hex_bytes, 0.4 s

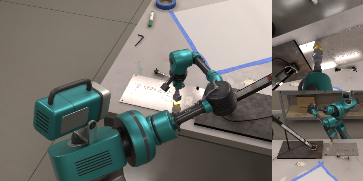R 147 1238 1365, 0 100 0, -91 0 40, 0. Camera 1333, -1 66 75, 100 2 0

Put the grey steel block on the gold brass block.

7F380A892800800800FFF
